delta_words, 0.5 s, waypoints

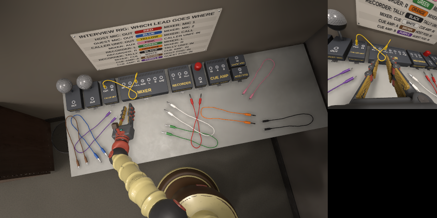R -191 1149 243, 4 50 87, 94 -31 14, 26. Base. Camera 1294, -1 98 21, 100 1 0

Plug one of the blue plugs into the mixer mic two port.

R left 102 down 7 near 156 tipnear 32 ccw 7 tipright 12 B500500500
